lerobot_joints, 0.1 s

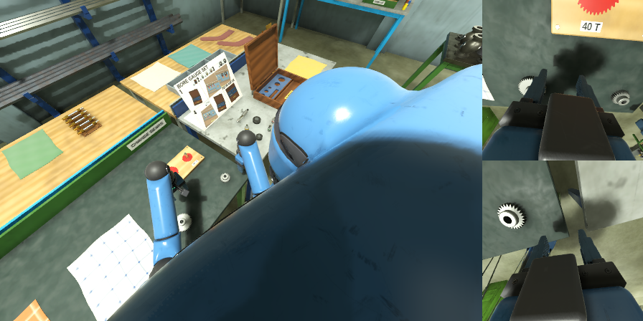R joints 29 -10 124 0 -114 -29, 325 -355 69, 0 -1 -100, 0 -100 1, 60. L joints -34 17 95 0 -111 34, 453 -37 82, 0 0 -100, 0 -100 0, 60. Torso joints 755. Base. Camera 75 -50 804, 34 -37 -87, -74 -67 0
{"right_j1.pos": 29.3, "right_j2.pos": -9.5, "right_j3.pos": 123.8, "right_j4.pos": -0.4, "right_j5.pos": -114.0, "right_j6.pos": -29.5, "right_grip.pos": 64, "left_j1.pos": -34.1, "left_j2.pos": 16.8, "left_j3.pos": 94.8, "left_j4.pos": 0.0, "left_j5.pos": -111.3, "left_j6.pos": 34.0, "left_grip.pos": 64, "t1.pos": 755.4, "forward.pos": 0.0, "left.pos": 0.0, "turn_left.pos": 0.0}

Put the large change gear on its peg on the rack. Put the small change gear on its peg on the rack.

{"right_j1.pos": 22.5, "right_j2.pos": -9.8, "right_j3.pos": 123.6, "right_j4.pos": -0.1, "right_j5.pos": -113.6, "right_j6.pos": -22.5, "right_grip.pos": 64, "left_j1.pos": -33.5, "left_j2.pos": 11.1, "left_j3.pos": 101.6, "left_j4.pos": 0.0, "left_j5.pos": -112.7, "left_j6.pos": 33.5, "left_grip.pos": 64, "t1.pos": 755.4, "forward.pos": -0.1, "left.pos": 0.1, "turn_left.pos": 0.0}
